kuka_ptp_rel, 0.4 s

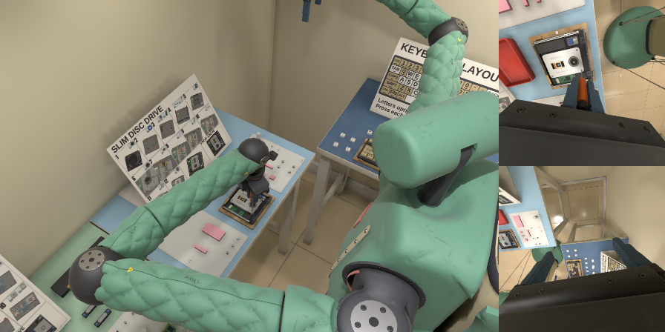R joints -27 88 54 104 95 -117 14, 543 -718 1226, 0 0 -100, 0 -100 0, 110. L joints 86 15 -98 123 -99 85 166, 483 -136 906, -1 0 -100, -84 54 1, 15. Torso joints 664. Camera 174 535 1978, 27 -57 -78, -90 -44 0

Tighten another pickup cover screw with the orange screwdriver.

L: PTP_REL {A1 -0.30, A2 0.12, A3 -0.08, A4 -0.02, A5 -0.33, A6 0.01, A7 1.91}
L: GRIP(8.9)
